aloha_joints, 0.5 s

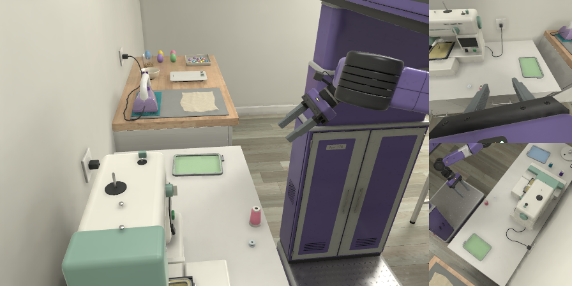R joints 87 103 100 129 125 100 -135, -10 -412 1058, -5 -73 -68, -98 -8 16, 61. Torso joints 425. Camera 866 -735 1537, -86 10 -50, 11 99 0
[1.515, 1.799, 1.739, 2.258, 2.189, 1.745, -2.360, 0.55, 0.425]

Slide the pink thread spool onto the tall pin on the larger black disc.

[1.423, 1.738, 1.971, 2.179, 2.381, 1.665, -2.314, 0.55, 0.428]
